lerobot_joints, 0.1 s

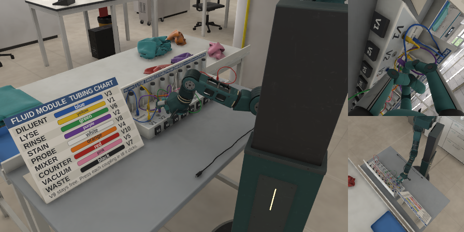R joints -103 14 96 -8 -93 28, 38 525 988, 23 83 -51, 16 48 86, 14, tips 0 29 105, 6 3 148, -9 5 150. Torso joints 795. Base. Camera -898 16 1625, 76 36 -54, 43 -90 0
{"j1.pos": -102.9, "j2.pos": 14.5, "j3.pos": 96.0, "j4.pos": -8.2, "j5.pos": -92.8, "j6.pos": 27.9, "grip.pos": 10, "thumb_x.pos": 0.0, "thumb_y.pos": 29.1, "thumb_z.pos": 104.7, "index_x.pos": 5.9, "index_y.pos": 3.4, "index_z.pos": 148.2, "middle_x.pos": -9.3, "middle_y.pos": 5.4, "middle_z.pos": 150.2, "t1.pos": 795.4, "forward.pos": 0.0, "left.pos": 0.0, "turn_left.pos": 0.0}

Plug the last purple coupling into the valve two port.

{"j1.pos": -102.0, "j2.pos": 13.6, "j3.pos": 95.9, "j4.pos": -7.0, "j5.pos": -90.3, "j6.pos": 27.2, "grip.pos": 0, "thumb_x.pos": 0.0, "thumb_y.pos": 29.2, "thumb_z.pos": 105.3, "index_x.pos": -7.2, "index_y.pos": -4.5, "index_z.pos": 138.3, "middle_x.pos": 2.2, "middle_y.pos": -0.5, "middle_z.pos": 143.4, "t1.pos": 795.4, "forward.pos": 0.0, "left.pos": 0.0, "turn_left.pos": 0.0}
